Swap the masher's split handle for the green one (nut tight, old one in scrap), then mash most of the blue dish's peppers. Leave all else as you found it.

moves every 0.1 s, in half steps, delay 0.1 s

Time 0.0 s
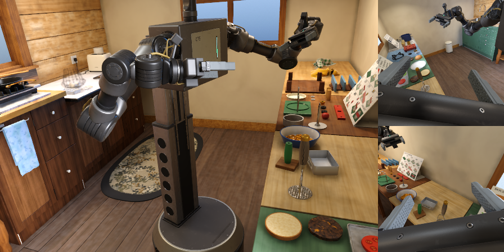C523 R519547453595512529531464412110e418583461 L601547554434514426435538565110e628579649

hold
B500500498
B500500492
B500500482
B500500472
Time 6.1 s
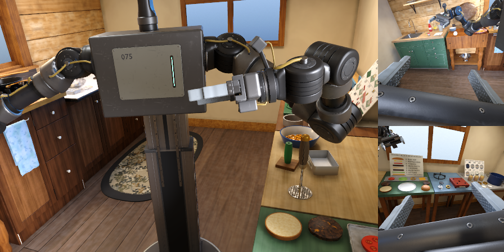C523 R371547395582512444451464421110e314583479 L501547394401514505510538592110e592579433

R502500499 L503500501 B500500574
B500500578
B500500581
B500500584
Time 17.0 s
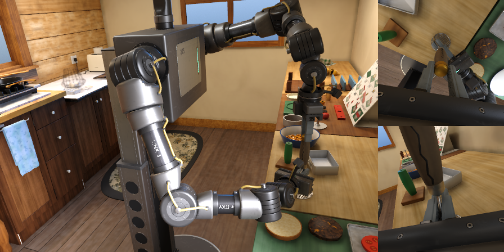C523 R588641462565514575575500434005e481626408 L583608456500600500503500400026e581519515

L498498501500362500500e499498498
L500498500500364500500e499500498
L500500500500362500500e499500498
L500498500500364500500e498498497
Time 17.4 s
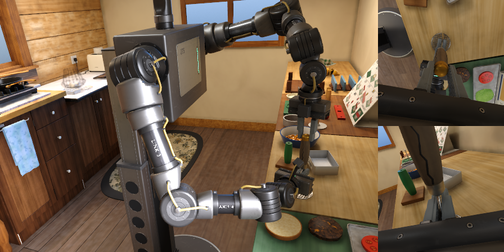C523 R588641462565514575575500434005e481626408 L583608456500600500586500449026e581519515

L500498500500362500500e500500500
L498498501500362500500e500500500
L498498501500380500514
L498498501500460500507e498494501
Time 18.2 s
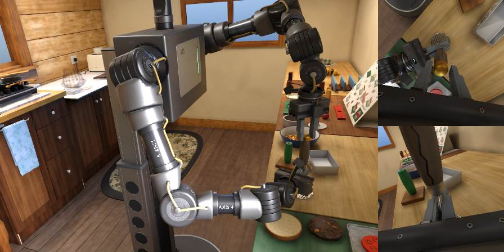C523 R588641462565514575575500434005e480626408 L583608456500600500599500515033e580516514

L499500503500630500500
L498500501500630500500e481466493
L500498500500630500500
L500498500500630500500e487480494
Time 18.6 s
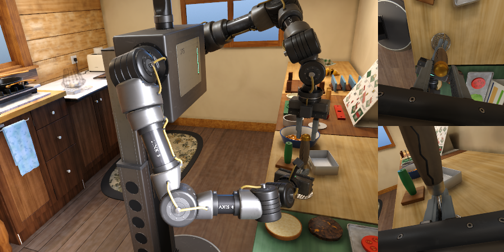C523 R588641462565514575575500434005e481626408 L583608456500600500577500436033e577511513

L500498500500630500500e498494501
L501500502500628500500e501500502
L501500502500628500500e500498500
L500500500500628500500e501502502
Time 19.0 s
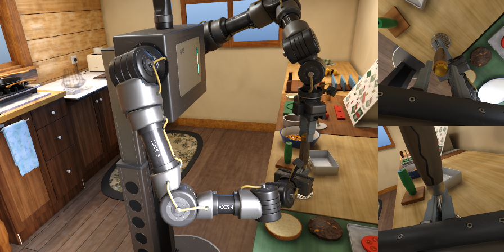C523 R588641462565514575575500434005e481626408 L583608456500600500491500400033e575508512

L497498499500628500500e500500500
L500500500500630500500e500500500
L501500502500628500500e501500502
L500500500500628500500e501502502
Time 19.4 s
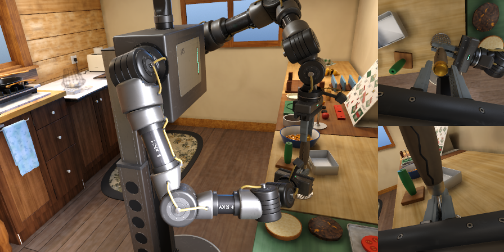C523 R588641462565514575575500434005e481626408 L583608456500600500426500432033e575508512

L498500501500630500500e500500500
L498500501500630500500e500500500
L500500500500630500500e500500500
L500500500500630500500e500500500
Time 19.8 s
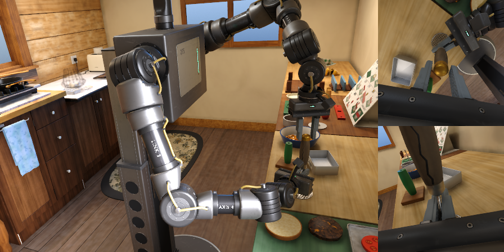C523 R588641462565514575575500434005e480626408 L583608457500600500401500511033e575508512

L500498500500628500500e499500498
L500498500500628500500e501500502
L500500500500630500500
L500500500500630500500
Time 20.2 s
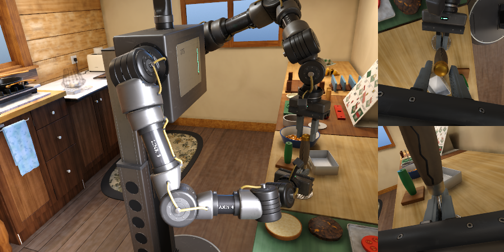C523 R588641462565514575575500434005e480626408 L583608456500600500442500582033e575508512

L498500501500612500482
L498498501500534500500
L498500501500442500500
L501500502500382500500
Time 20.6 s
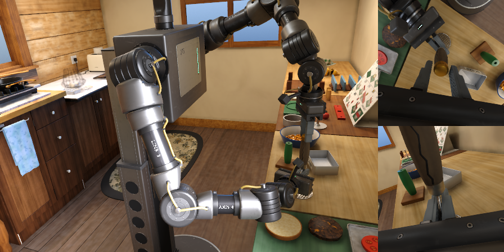C523 R588641462565514575575500434005e481626408 L583608456500600500504500600031e572505511

L503500501500366500500
L501500502500366500500
L500500500500364500500
L500500500500364500500
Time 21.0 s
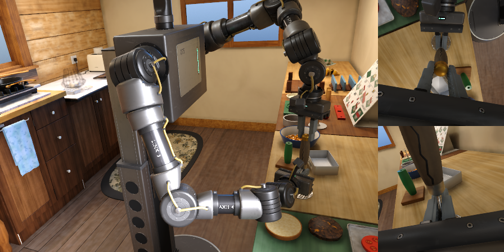C523 R588641462565514575575500434005e481626408 L583608456500600500431500572026e576510513

L500500500500366500500
L500500500500366500500
L500500500500366500500e511524507
L500500500500364500500e508516505
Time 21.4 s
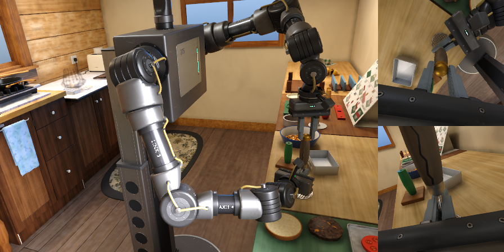C523 R588641462565514575575500434005e481626408 L583608456500600500402500481026e580518514

L498500501500366500500e502502503
L498500501500366500500e500498500
L500500500500366500500e500498500
L500500500500366500500e499498498
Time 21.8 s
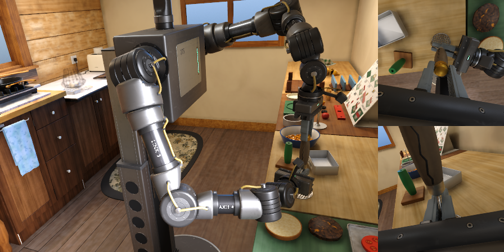C523 R588641462565514575575500434005e481626408 L583608456500600500453500412026e581518515

L500500500500366500500e499500498
L500500500500364500500e499500498
L500500500500366500500e499500498
L500500500500366500500e500502500
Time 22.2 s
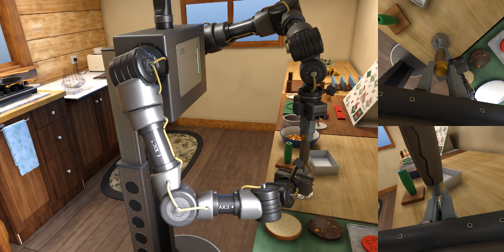C523 R588641462565514575575500434005e481626408 L583607456500600500539500408026e581518515

L500500500500366500500e499500498
L500500500500364500500e499498498
L500500500500364500500e499498498
L500500500500364500500e499500498
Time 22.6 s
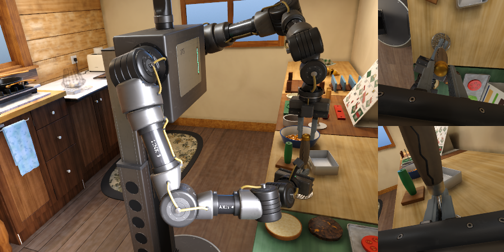C523 R588641462565514575575500434005e481626408 L583607456500600500596500472026e580518515

L500500500500366500500e502506499
L500500500500366500500e500500500
L500500500500374500500
L500500500500414500500
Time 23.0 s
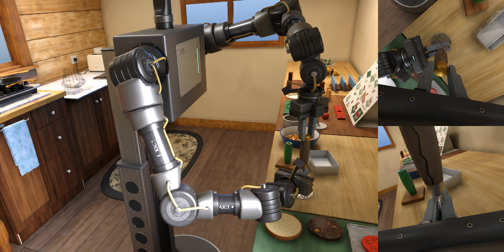C523 R588641462565514575575500434005e481626408 L583607456500600500589500547026e581518515

L500500500500460500500
hold
hold
hold
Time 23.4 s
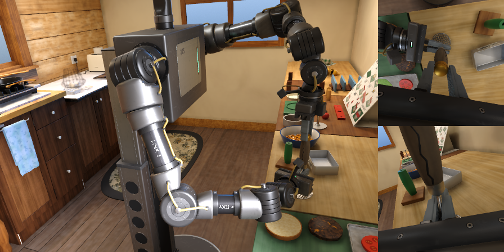C523 R588641462565514575575500434005e481626408 L583607456500600500564500577026e581520515

L500500500500550500514e493484497
L500500500500600500508
L500500500500632500500
L498498501500634500500e485466495
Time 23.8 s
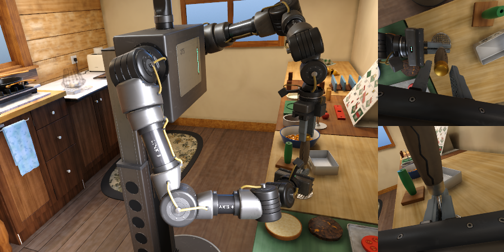C523 R588641462565514575575500434005e480626408 L583607456500600500589500545036e580516514

L500498500500634500500
L500498500500634500500
L500500500500634500500e481466493
L500500500500634500500
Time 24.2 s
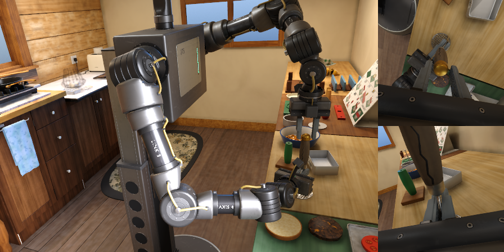C523 R588641462565514575575500434005e481626408 L583607456500600500592500460034e576510513

L500500500500636500500e489480497
L498498501500636500500e499496503
L499500503498634501500e506504506
L501500502500634500500e502500503
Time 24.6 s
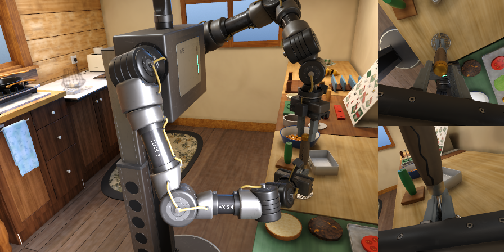C523 R588641462565514575575500434005e481626408 L583607456500600500527500404034e575508512

L500500500500634500500e498498501
L499500498500634500500e500502500
L500500500500636500500e501500502
L500500500500634500500e500498500
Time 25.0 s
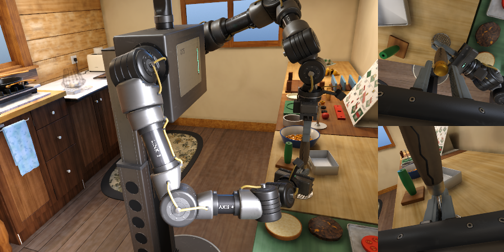C523 R588641462565514575575500434005e481626408 L583607456500600500443500418034e575508512

L501500502500634500500e498496501
L498500501500634500500e500500500
L500498500500634500500e502502503
L500498500500634500500e501500502
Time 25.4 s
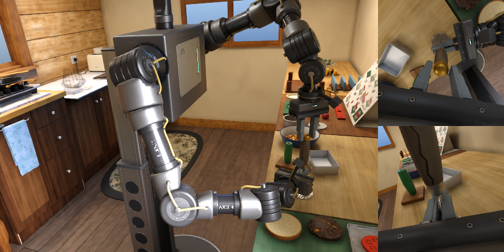C523 R588641462565514575575500434005e481626408 L583607456500600500400500493034e575508512

L500500500500636500500e500500500
L500500500500636500500e500500500
L498500501500634500500e499498498
L500500500501634502500e498500497
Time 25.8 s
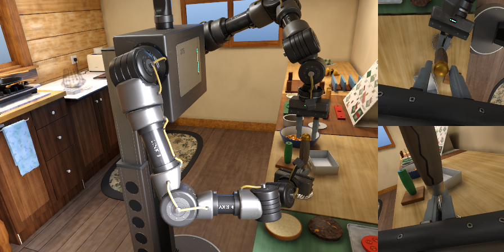C523 R588641462565514575575500434005e481626408 L583607456500600500424500565034e575508512

L500500500500634500500
L500500500500618500481
L498498501500536500500
L498498501500442500500
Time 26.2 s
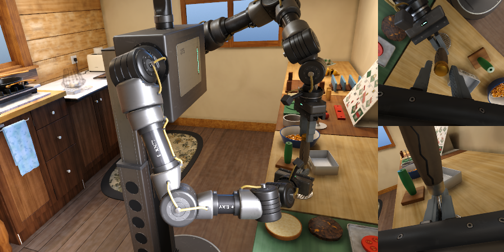C523 R588641462565514575575500434005e481626408 L583608456500600500500500600030e573506511

L498500501500382500500
L501500502500366500500
L501498502500366500500
L500498500500364500500
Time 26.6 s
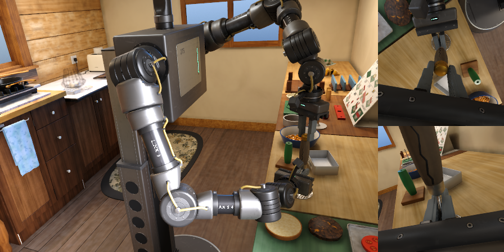C523 R588641462565514575576500434005e480626408 L583607456500600500448500585026e576509513

L499498498500366500500
L500500500498364501500
L500500500498366501500
L500498500500366500500e507516503
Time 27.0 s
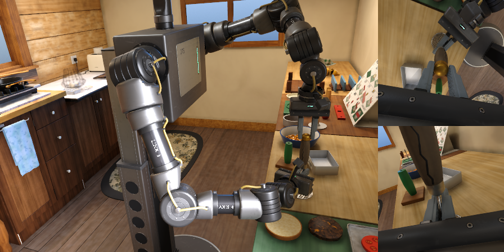C523 R588641462565514575575500434005e481626408 L583607456500600500400500502026e581517515

L500498500500366500500e500502500
L498498501500364500500e500498500
L498498501500364500500e500498500
L500498500500366500500e499498498
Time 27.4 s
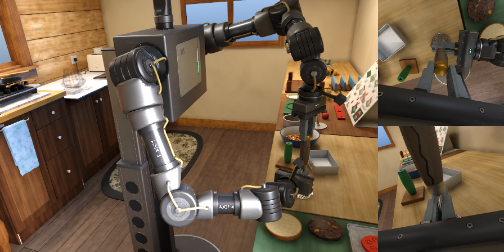C523 R588641462565514575576500434005e481626408 L583607457500600500435500424026e581518515

L500498500500366500500e499500498
L500498500500364500500e499498498
L500498500500364500500e499498498
L500498500500366500500e498494501
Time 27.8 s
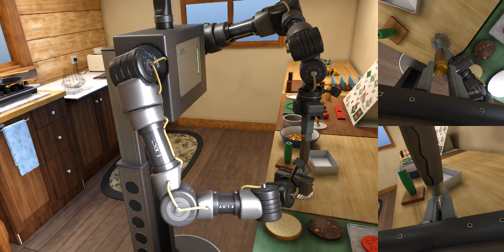C523 R588641462565514575575500434005e481626408 L583607456500600500518500402026e581518515

L500498500500366500500e499500498
L500498500500366500500e499500498
L500498500500364500500e499500498
L500498500500366500500e499498498
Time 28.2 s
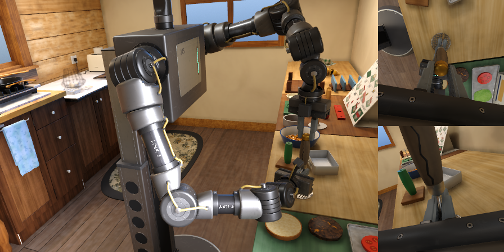C523 R588641462565514575575500434005e481626408 L583607456500600500581500442026e581518515

L498498501500366500500e499498498
L498498501500366500500e500498500
L498498501500366500500e502506499
L501498502500382500514
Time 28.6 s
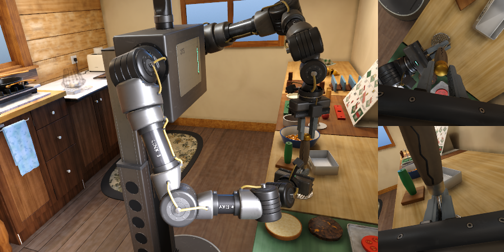C523 R588641462565514575576500434005e481626408 L583607456500600500597500526026e580518515

L501498502500464500507
L501498502500556500500e493484497
L498500501500616500500
L498500501500634500500e483464492
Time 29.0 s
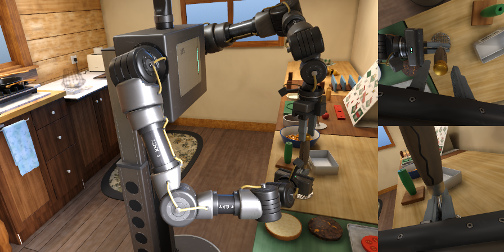C523 R588641462565514575575500434005e480626408 L583607456500600500584500555036e581518515

L498500501500634500500
L500498500500634500500
L500500500500636500500e480466491
L500500500500634500500
